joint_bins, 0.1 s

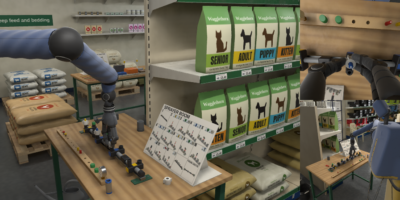R joints 76 106 -104 110 -63 -6 47, 332 -781 953, 0 0 -100, 69 72 0, 16, tips 0 -21 176, 15 13 176, -15 21 178. Torso joints 885. Base. Camera -946 -1317 1584, 93 23 -28, 24 -97 -1

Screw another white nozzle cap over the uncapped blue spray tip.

128 128 128 128 128 128 128 1 128 123 130 128 130 129 128 132 130 128 128 128 128
